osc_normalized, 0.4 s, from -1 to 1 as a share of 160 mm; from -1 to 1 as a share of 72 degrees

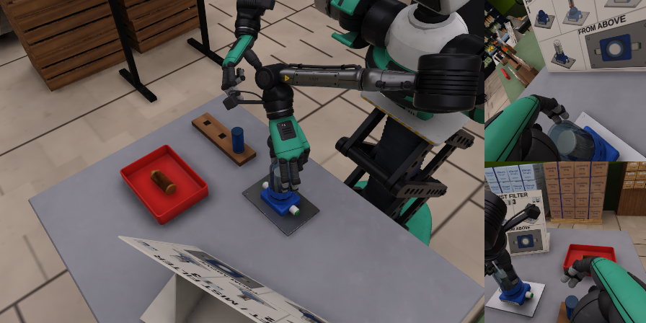R 451 -186 194, 0 64 -77, 100 0 0, 65, tips 15 7 124, 24 86 125, 6 87 125, -9 40 66, -21 39 60. L 519 22 115, 0 0 -100, -30 -95 0, 73, tips 15 -3 124, 24 -90 125, 6 -91 125, -10 -40 66, -21 -39 59. Base. Camera 904 468 809, -36 -57 -74, -82 57 -5

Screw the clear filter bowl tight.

[0.000, 0.000, 0.000, 0.000, 0.000, 0.000, -0.35, 0.000, 0.000, 0.000, 0.000, 0.000, 0.000, 0.000, 0.000, 0.000, 0.000, 0.000, 0.000, 0.000, 0.000, 0.000, -0.007, 0.006, 0.004, 0.000, -0.002, 0.191, -0.52, 0.000, 0.000, 0.000, 0.000, 0.000, 0.000, 0.000, 0.000, 0.000, 0.000, 0.000, 0.000, 0.000, 0.000, 0.000, 0.000, 0.000, 0.000]
